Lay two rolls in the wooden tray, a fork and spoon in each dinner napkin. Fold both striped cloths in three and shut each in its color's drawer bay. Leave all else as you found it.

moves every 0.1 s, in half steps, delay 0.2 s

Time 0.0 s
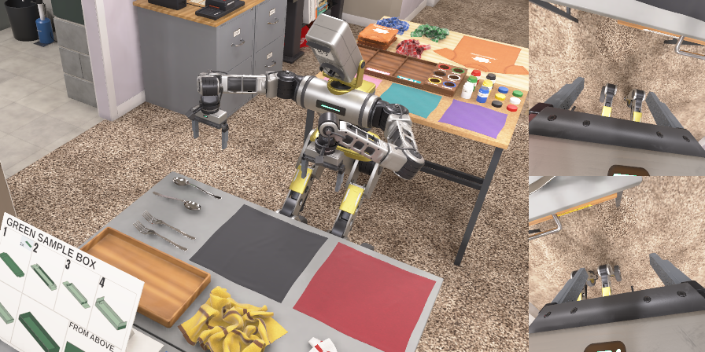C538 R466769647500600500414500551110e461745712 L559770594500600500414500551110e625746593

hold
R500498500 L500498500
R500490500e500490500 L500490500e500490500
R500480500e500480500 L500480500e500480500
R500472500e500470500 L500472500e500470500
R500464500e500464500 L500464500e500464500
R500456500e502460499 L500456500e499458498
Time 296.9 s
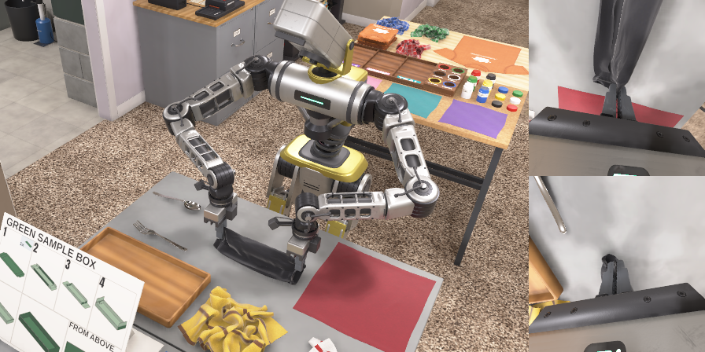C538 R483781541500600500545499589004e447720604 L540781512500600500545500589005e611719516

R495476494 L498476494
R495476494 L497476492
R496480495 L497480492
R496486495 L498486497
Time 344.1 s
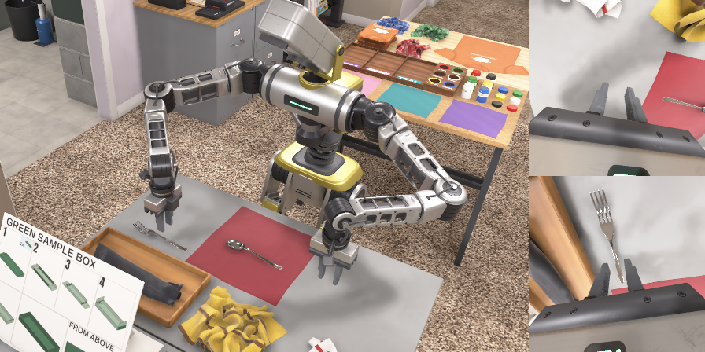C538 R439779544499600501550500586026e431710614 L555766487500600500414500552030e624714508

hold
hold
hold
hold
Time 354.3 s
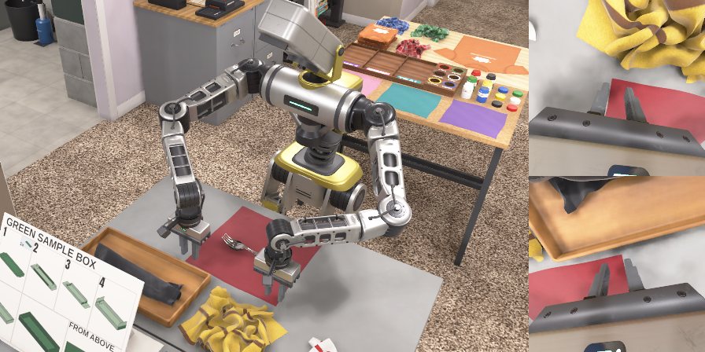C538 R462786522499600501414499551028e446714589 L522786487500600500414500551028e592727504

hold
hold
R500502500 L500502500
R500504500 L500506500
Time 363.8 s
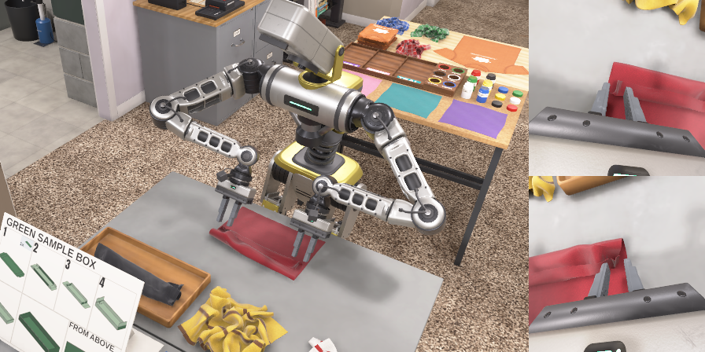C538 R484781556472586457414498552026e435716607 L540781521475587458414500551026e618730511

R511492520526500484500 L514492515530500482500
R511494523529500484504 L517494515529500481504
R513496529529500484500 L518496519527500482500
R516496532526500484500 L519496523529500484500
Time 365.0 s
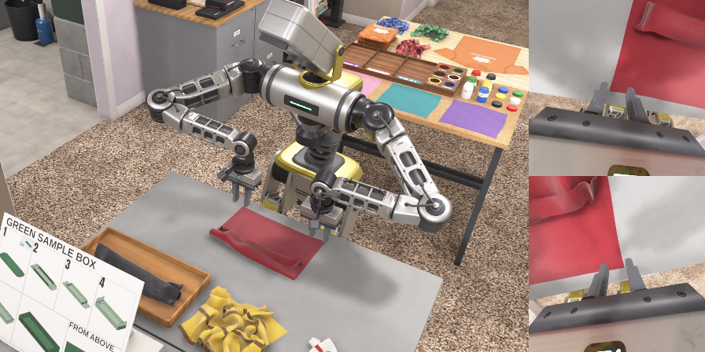C538 R498782581499600500414499551033e434715610 L557782544507599512414500551033e620728511

R501522501 L501520501500500500505
L500508500
hold
hold
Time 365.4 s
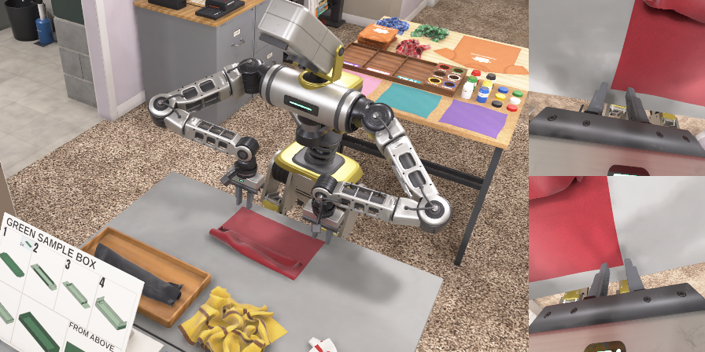C538 R499786582499600501414499551028e434718610 L558786546508599513414500551028e621730512

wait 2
R499504501 L500504500
R500510503 L500510503
R501514501 L500512503
R500512500 L500510503
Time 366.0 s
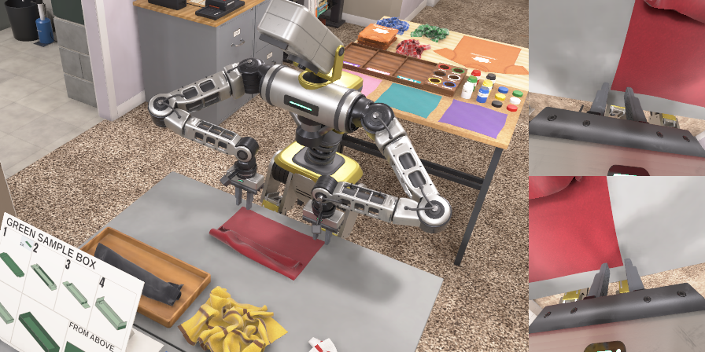C538 R499787583499600501414499551028e434719611 L558788546508599513414500551028e621730513

R500508500
hold
hold
hold
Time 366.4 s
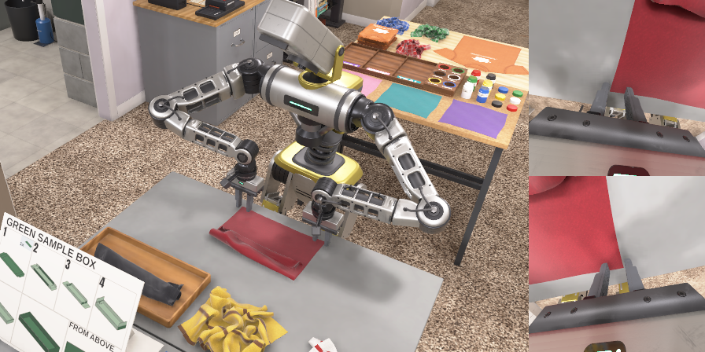C538 R499789583499600501414499551028e435720611 L558789546508599513414500551028e621731513

L500502500
R500502500 L500504500
R500504500 L501506501
R500506500
R500506500 L501506501
R500508500
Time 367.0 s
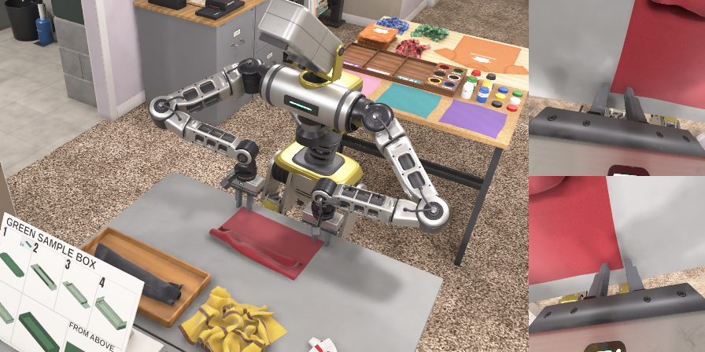C538 R499790583499600501414499551028e435720611 L558789546508599513414500551028e621731513

R500506500501500501496 L501506501501500499495
R501506499 L499506501
R503506497501500501493 L499506501500500497494
R503506497 L497504503
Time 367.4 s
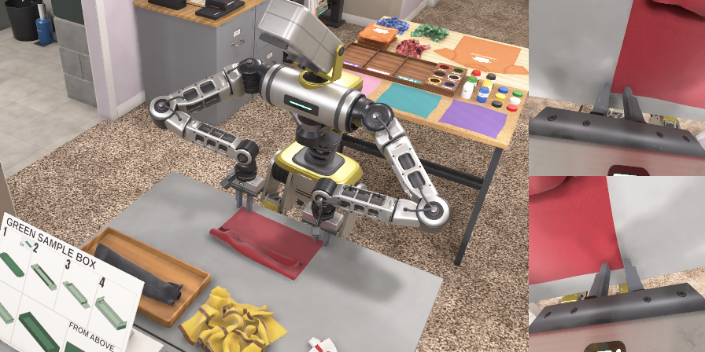C538 R499790582499600501414499551023e435720610 L558789547507599514414499552023e621731513

R501504499500500500493 L497504503499500499495
R504504499 L497506503
R503504500501500501497 L499506501501500499497
R503506497 L499504501
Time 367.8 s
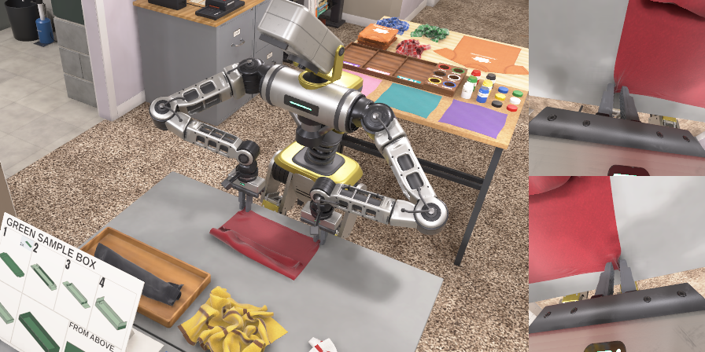C538 R500790582499600500414499551012e435720610 L557789547507599513414500552012e620732513

R503506497501500501497 L499504501499500499497
R504504499 L497506503
R503504500 L497506503
R504506499500500500495 L497504503
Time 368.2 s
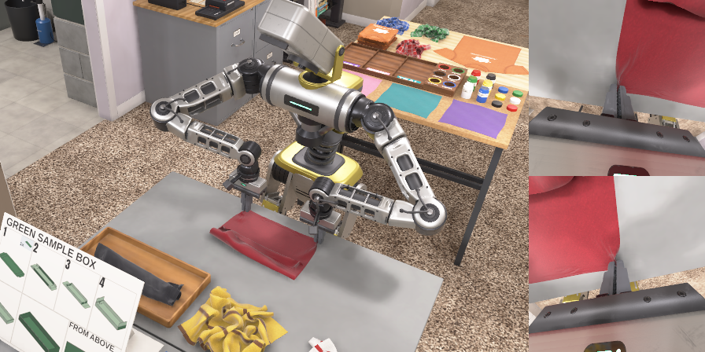C538 R501790581499600501414498551002e436721608 L556789548508599513414500552004e619732513

L497504503
R501504499
L500506500
hold
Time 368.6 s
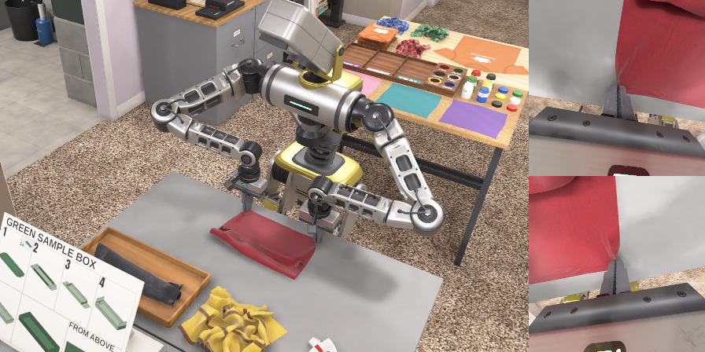C538 R501790581499600501414499551002e436721608 L556789548508599513414500552003e618733513

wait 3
R500494497 L499496496506498497500
R497482491 L496484493509498495500
R495466486 L492468488509500495495
R491456481 L488456484507500496500
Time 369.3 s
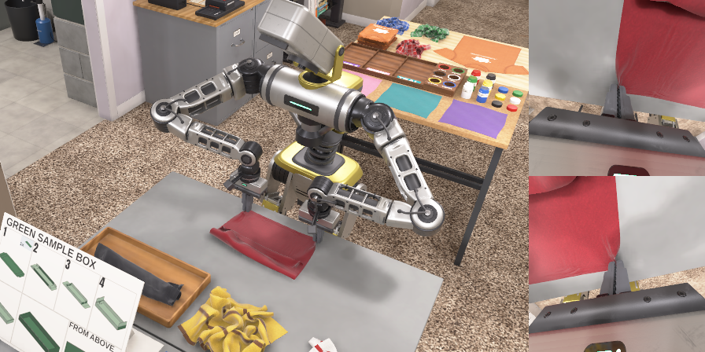C538 R501789581499600501414499551002e436720607 L556789548509598515414500551002e617732512

R488454478 L486454480
R487456477 L487456477501500499500
R484458474 L484458474
R482460473 L482460473499500501500
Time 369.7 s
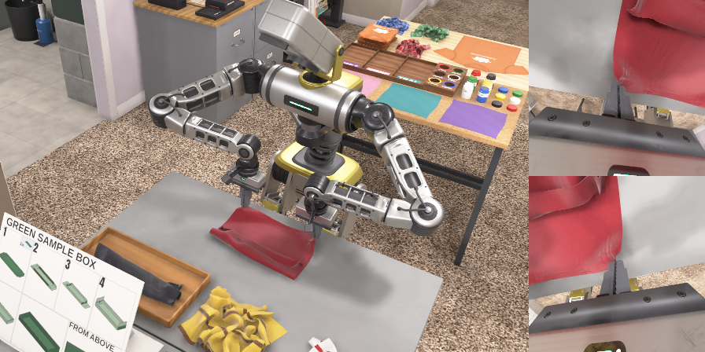C538 R499779576499600501414499551002e435713606 L553779544511597519414500551002e614729509

R482464470 L482462470
R481464468 L481466466496500501500
R480466467 L480468464494500503500
R477468464 L478468465493500504500
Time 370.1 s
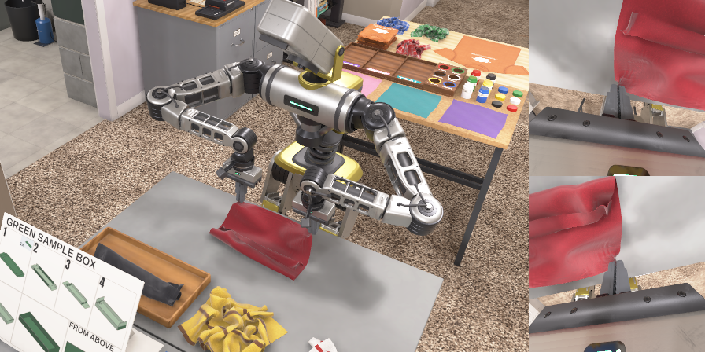C538 R495771570499600501414499551002e434708606 L549770537511598519414500551002e611725507

R477472461 L478470463491500505500
R477476461 L476476460490500507500
R474484458 L476486457491500505500
R473494457 L474496455493500504500
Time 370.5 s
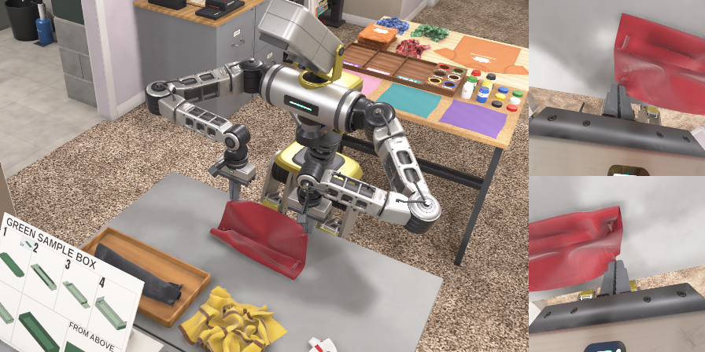C538 R490764562499600501414499551002e434704605 L544764529507599513414500551002e609722505

R474502455 L474502455494500503500
R474506455 L474506455496500501500
R473508454 L474510455496500501500
R473512454 L473512457
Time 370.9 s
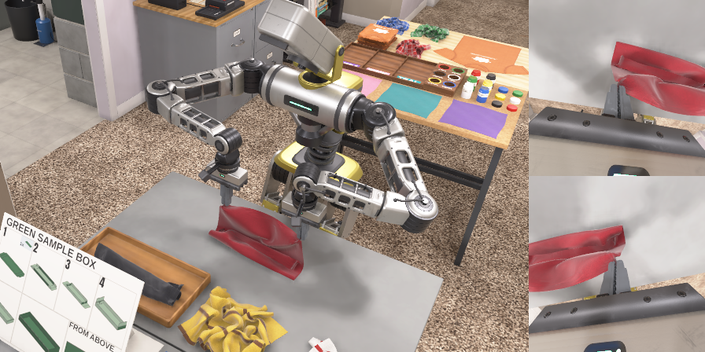C538 R484763552499600501414498551002e435703603 L539763519505600508414500551002e606722504

R474518458501500499500 L476516460
R476522463504500496500 L478522463500500500500
R480528467507500496500 L480530467501500499500
R484534471509502495500 L482536473504500499500
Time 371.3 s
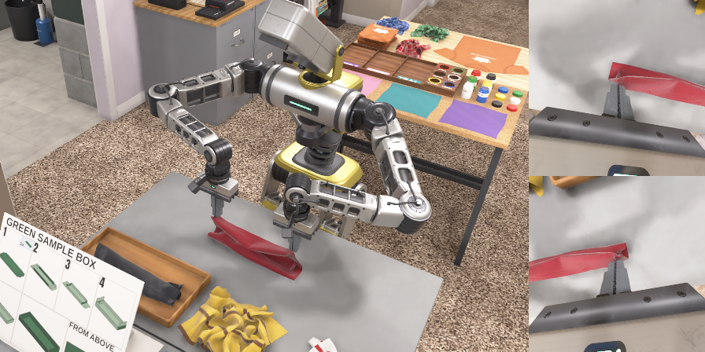C538 R479766543500600502414499551002e437705600 L533766510504600507414500551002e601722503

R488532478509500495500 L486532480
R492522486507500496500 L491522484501500499500
R496512493 L496510493
hold
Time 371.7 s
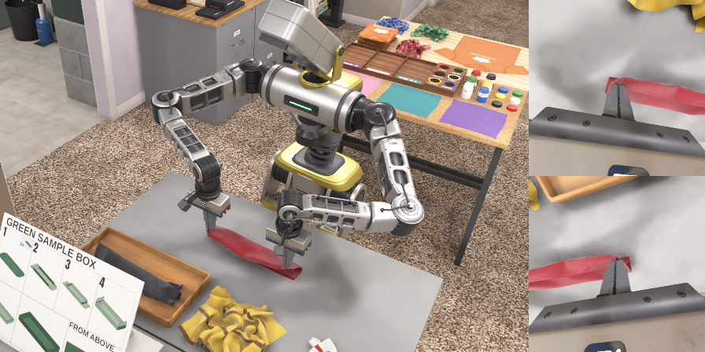C538 R475772537504600509414499551002e440709595 L530773505505599509414500551002e598725504

hold
L500500500
hold
R499504499501500499500 L499504499501500499500
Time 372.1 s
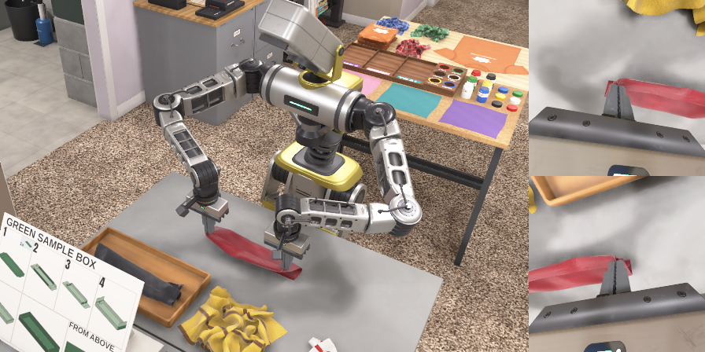C538 R475773537504599510414499551002e441709595 L529773504506599510414500551002e598725504

R497508497503500497500 L499510496504500499500
R496514496506500497500 L497516494506500497500
R496518496507500496500 L496518493506500497500
R496522496507500496500 L497520494507500496500
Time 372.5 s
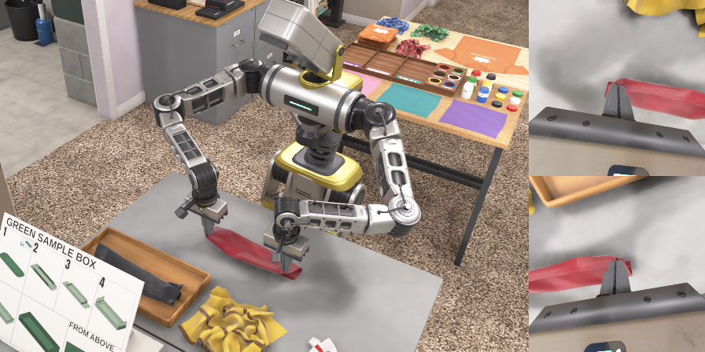C538 R474775536506599512414499551002e441710594 L529775503507599512414500551002e597726504

R495522494507500496500 L499522493507500496500e489500500
R496522496507500496500 L499522493506500495500
R496522498507500496500 L497520494504500496500
R496522498507500496500 L500520497507500496500
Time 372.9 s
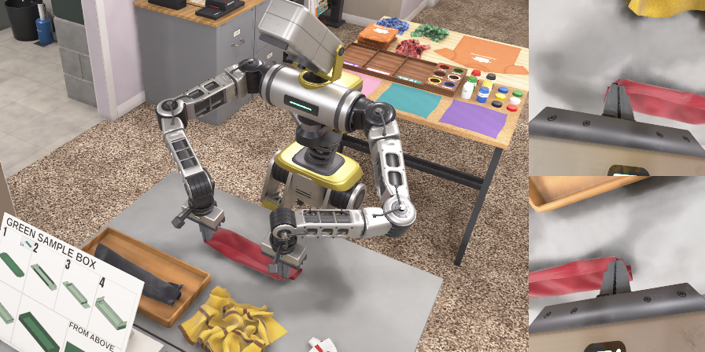C538 R473780535509598518414499551002e444713592 L528780502510598517414500551002e594726504

R494520497507500496500 L502522496507500496500
R497522497507500496500 L499522496507500496500
R499522499506500497500 L499522496506500497500
R499518499503500497500 L500518497503500497500
